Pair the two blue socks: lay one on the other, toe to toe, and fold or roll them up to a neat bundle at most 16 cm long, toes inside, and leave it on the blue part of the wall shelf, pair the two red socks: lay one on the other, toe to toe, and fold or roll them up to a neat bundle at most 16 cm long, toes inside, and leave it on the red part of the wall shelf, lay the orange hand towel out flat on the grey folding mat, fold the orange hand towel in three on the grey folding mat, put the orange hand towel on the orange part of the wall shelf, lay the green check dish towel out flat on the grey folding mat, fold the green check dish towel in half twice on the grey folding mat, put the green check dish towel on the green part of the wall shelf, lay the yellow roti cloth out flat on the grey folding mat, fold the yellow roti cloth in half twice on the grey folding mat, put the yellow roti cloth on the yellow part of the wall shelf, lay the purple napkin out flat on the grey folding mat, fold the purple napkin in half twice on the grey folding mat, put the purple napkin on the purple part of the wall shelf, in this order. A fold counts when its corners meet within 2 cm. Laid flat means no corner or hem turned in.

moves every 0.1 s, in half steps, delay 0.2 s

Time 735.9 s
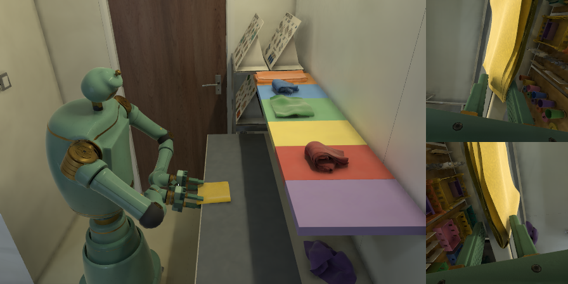C529 R480730531598522498522402499035e438688467 L481727561598519498481598500026e427700632

hold
hold
hold
hold
hold
hold
L500492500
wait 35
L500492500500500497494
hold
R497470502 L498490501
L500490500499500496494
R496468501 L500490500
R496466501 L500486500500500497494
R494496499500500500514 L494496499500500500500
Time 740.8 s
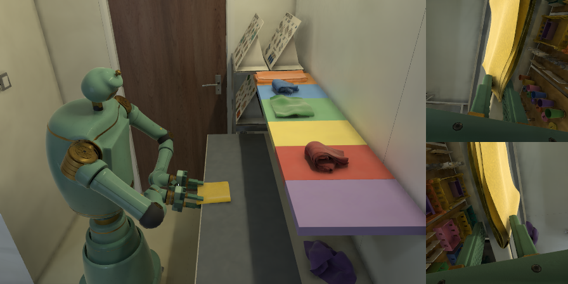C529 R480730531597522498522403499036e438688467 L480727561598519498481598500015e427700632

L496498501499500498497
R490508497499500498494
L501504502500500500497
R499504498500500500493 L500502500
hold
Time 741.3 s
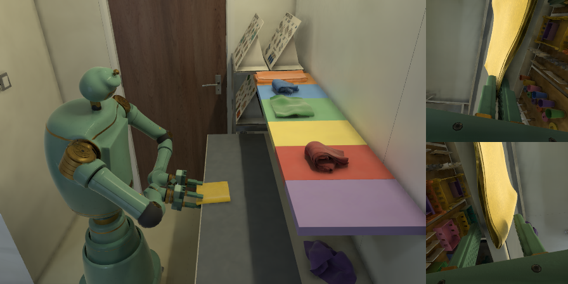C529 R480729531598522498522402499043e438688467 L480726561598518498482598499003e427700632

hold
hold
R497496500500500497500 L496504501502500503504
R494490499498500494500 L496502501
R492486499498500494500 L496500501
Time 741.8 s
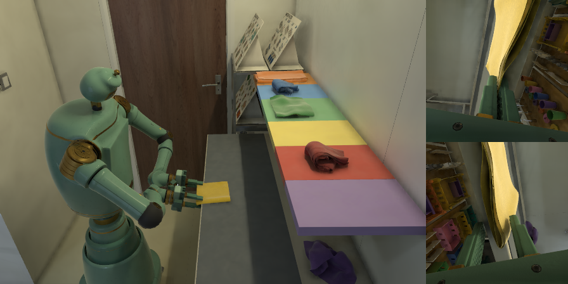C529 R480729531598521498521402499036e437688467 L480726561599517498483599500003e427700632

R493488497500500493500 L496498501
R496492498 L496498501
hold
L498500501501500502500
R498498501500500500503
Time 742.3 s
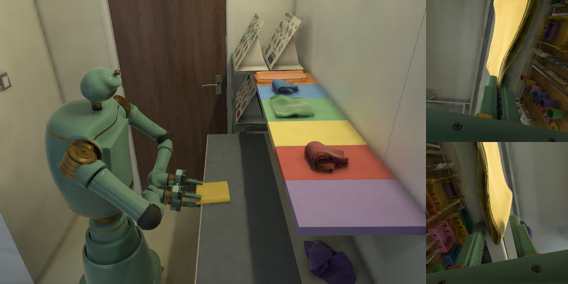C529 R478727531599517498517401499036e436689466 L479725561598518498482598500003e426700632

hold
R500498500500500500494
hold
R500496500500500500496
hold
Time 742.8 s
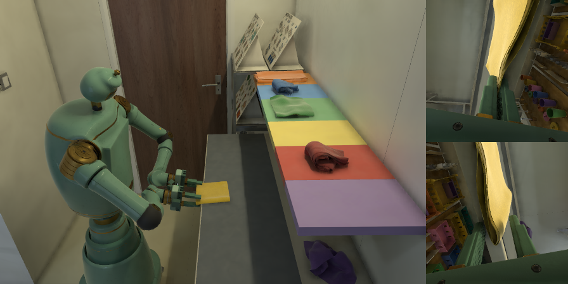C529 R478727531598517498517401499033e436689466 L479725561598518498482598501003e426700632

hold
R500498500500500500494
hold
R500496500500500500494
hold
